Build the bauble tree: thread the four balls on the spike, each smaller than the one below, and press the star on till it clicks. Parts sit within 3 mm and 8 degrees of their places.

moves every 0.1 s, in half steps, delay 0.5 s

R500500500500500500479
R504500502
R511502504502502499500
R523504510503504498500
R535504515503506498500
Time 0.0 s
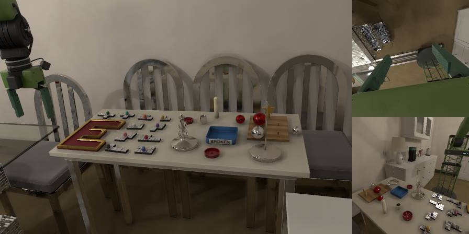C524 R385581458500600500596501473104e387408422

R550506524505510496500
R563510531507512492500
R573512537508514491500
R581512538510516490500
R588514537511516491500
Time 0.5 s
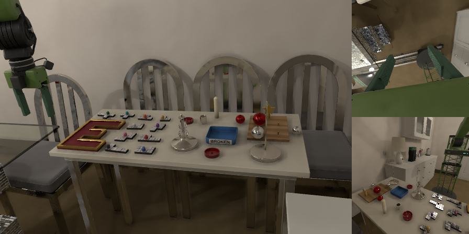C524 R390581460501600502596500470083e390408423

R595514539511516491500
R599510541510516490500
R598506540510516490500
R595506539510516490500
R594508541510518490500
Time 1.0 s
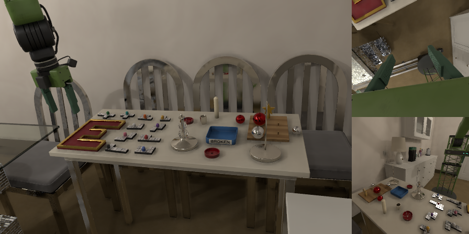C524 R410585469509599509591496458083e402412427

R592510539510518490500
R591508537510516490500
R593508536510516490500
R591508540511516491500
R591508540510516490500
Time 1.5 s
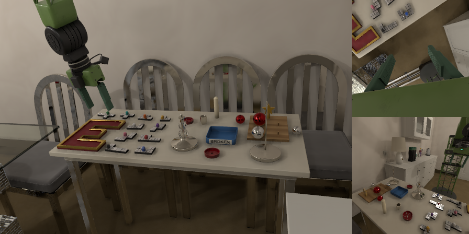C524 R435588479519597515582493444083e416418430

R592508542510516490500
R591508540510516490500
R591508537510516490500
R590512536510516490500
R591514535511516488500
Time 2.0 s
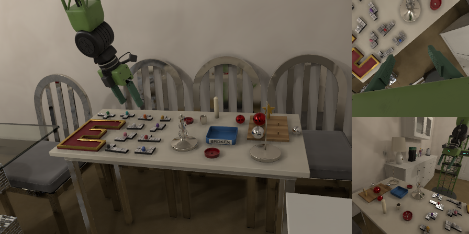C524 R460590489529594519572492431083e429424434

R591514537511516488500
R588510540510518490500
R585510540510516490500
R587510538510516490500
R590510536511516491500
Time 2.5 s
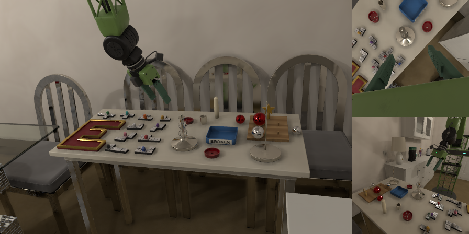C524 R487594499541588522559493420083e442433437

R591508537511516491500
R587506536510516490500
R582506532508516491500
R568506528507512492500
R556504522507510492500
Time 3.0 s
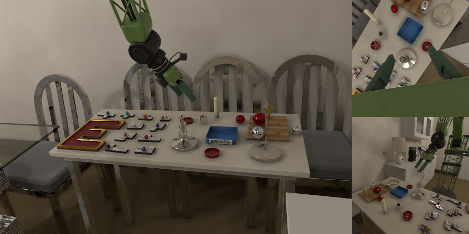C524 R508596509551583523547495412083e453444441

R538504519505506493500
R524504511503504498500
R512502506
R504500502
hold
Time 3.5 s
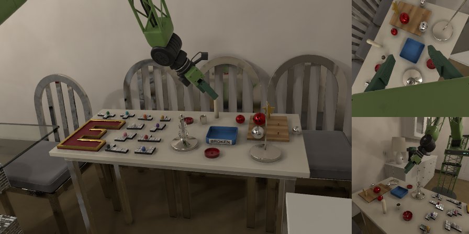C524 R529598517560577521535499406083e461454443

hold
R502500499
R506504501
R512510506
R522518511
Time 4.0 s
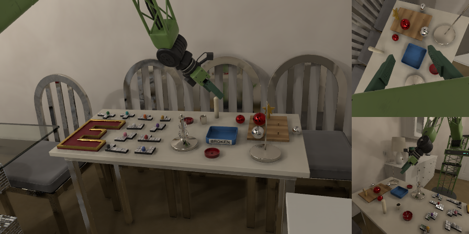C524 R531599518560577521534500406083e463457444

R532524518
R544532524
R555536530
R563540531502500499500
R567542533
R569548532
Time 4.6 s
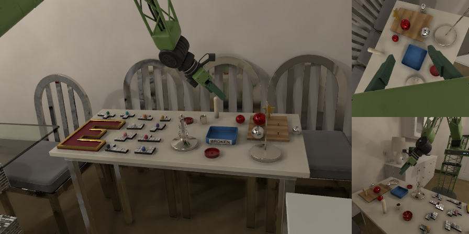C524 R536602520560577521533500406083e466461445

R567554533
R566558532
R566558529
R560560524
R550558521
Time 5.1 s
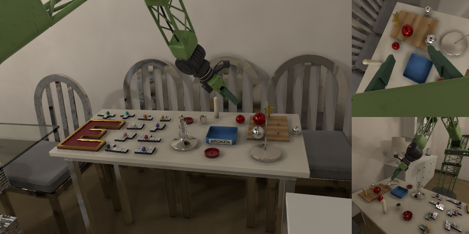C524 R551612527561577521533500406083e476479447

R538550516
R529536510
R519522505
R512512503
R506506501
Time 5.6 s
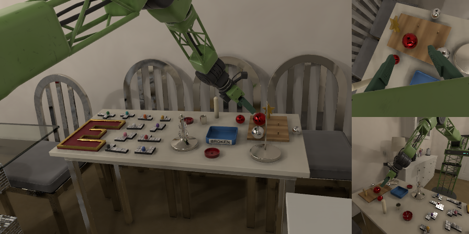C524 R567627535561577521533500406083e485503449

hold
hold
hold
R512516506
R524534511
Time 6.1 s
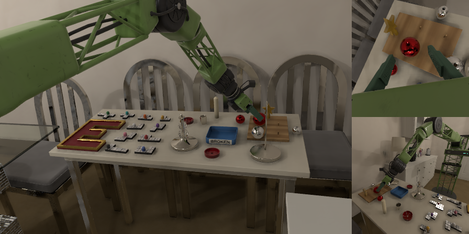C524 R573635536561577521533500406083e487511449

R531544514
R528536513
R518520506
hold
hold
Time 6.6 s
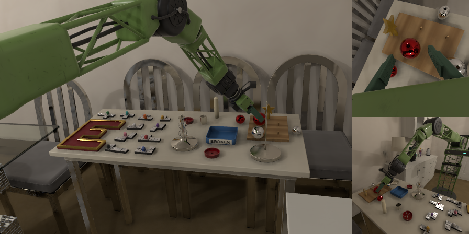C524 R576638538561577521533500406083e489517449

R500500500
R501502502500500500467
hold
hold
hold
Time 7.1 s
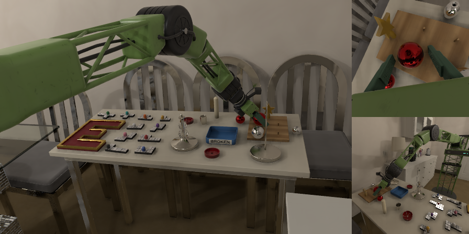C524 R580643539561576522533500406083e490525449

hold
hold
hold
R500500500500500500494
hold
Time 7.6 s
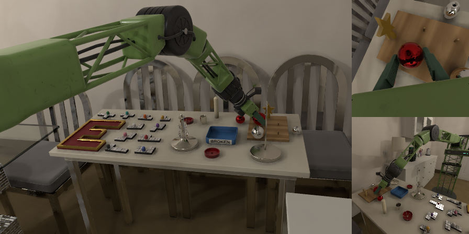C524 R580643540561576522533500406054e490526449

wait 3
R500494500
R500488500
R500476497
R500466497
R502452499
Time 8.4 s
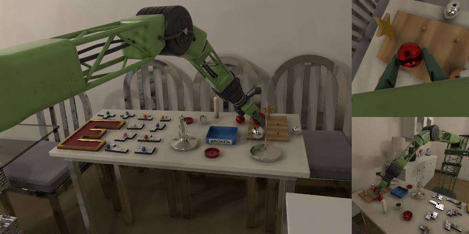C524 R580643540561576522533500406054e490526449

R499444498
R499430496
R497418490
R495414478
R492416468
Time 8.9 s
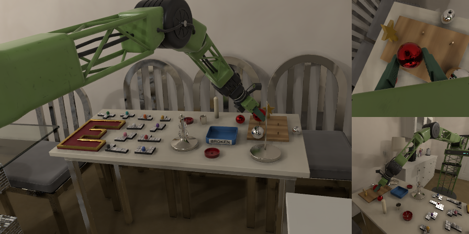C524 R580636539561576522533500406054e490519448

R491420453
R491422443
R490422439
R488420440
R487428439
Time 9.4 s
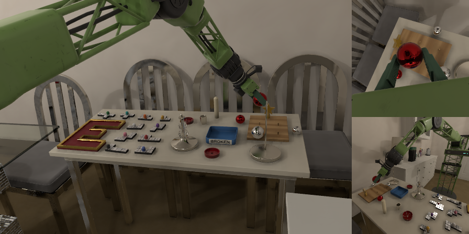C524 R579613534561576522533500406054e489497445

R488438430
R489454419
R489466412
R487486423
R491498453
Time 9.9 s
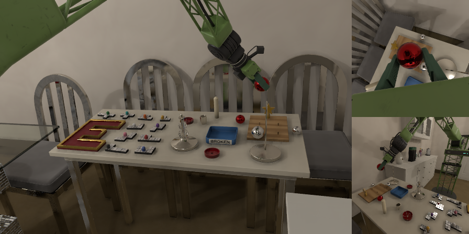C524 R576594519561576522534500406054e488469435

R498504484
hold
hold
hold
R498500501 B500499500
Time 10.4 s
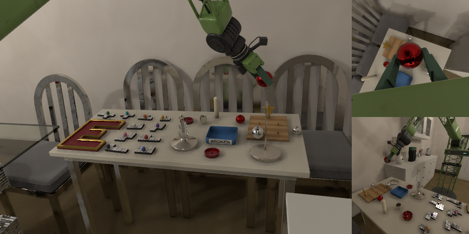C524 R573587500561576522534500406054e488452426

R494500502 B500497500
R490500503 B500495500
R488500504 B500494500
R485500504 B500492500
R481500505 B500490500
R479500506 B500489500
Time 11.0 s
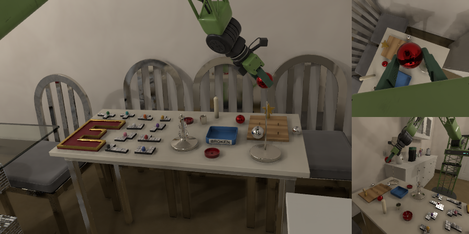C524 R573587500561576522533500406054e488452426

R475500507 B500488499
R471500508 B500486499
R471500508 B500485500
R472500510 B500484500
R469500509 B500484500
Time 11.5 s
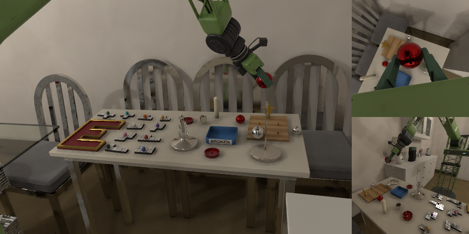C524 R573587500561576522533500406054e490451426

R469502509 B500484500
R469502509 B500484500
R469500509 B500484500
R471500508 B500484500
R471500508 B500484499
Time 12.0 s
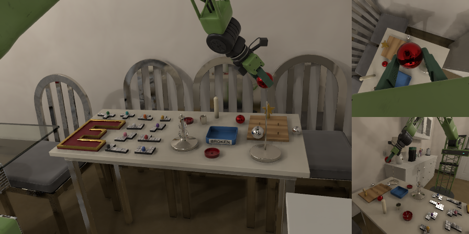C524 R573587500561576522533500406054e493450426

R471500508 B500485499
R472500507 B500486500
R475500507 B500487500
R478500508 B500489500
R482500507 B500490500
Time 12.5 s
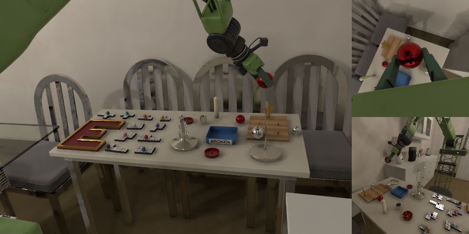C524 R574587500561576522533500406054e496448425

R484498505 B500492500
R488500504 B500494500
R491500502 B500495500
R494500502
R493500503
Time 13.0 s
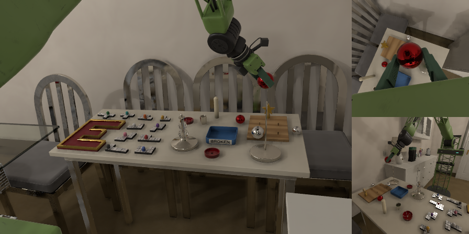C524 R574587500561576521533500406054e499447425

R486500508500498500500 B500500498
R480500513 B500500495
R475500517500496500500 B500500492
R466500525500494500500 B500500489
R456500531500494500500 B500500487
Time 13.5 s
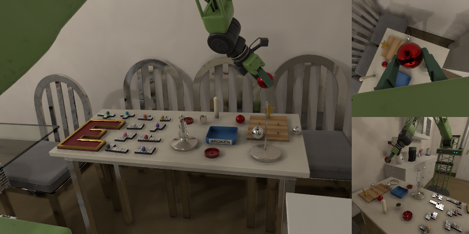C524 R574587500561576521533500406054e499447426

R450500534500494500500 B500500484
R442500537500492500500 B500500482
R435500541500492500500 B500500480
R431500546500492500500 B500500479
R429500550500490500500 B500500477
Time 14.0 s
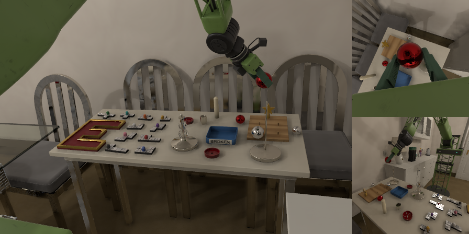C524 R572587501561576522534500406054e499447426

R427500548500490500500 B500500477
R425500549500490500500 B500500477
R424500549500490500500 B500500477
R429500546500492500500 B500500478
R434500543500492500500 B500500479
